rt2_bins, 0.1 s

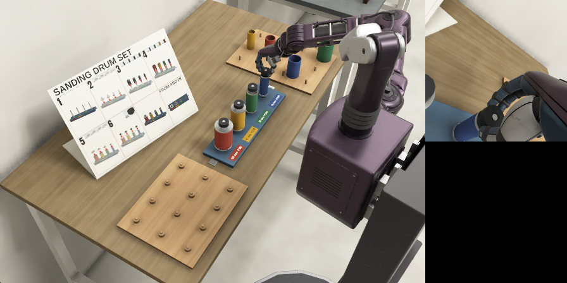R 504 -358 118, -1 1 -100, 99 -13 -1, 24, tips 14 22 104, 20 58 105, 5 59 105, -8 34 48, -18 34 43. Base. Camera -154 659 1107, 44 -50 -74, -75 -66 0

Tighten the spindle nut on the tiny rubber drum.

0 129 128 128 128 129 85 225 128 128 128 128 128 128 128 128 128 128 128 128 128 129 128 128 128 128
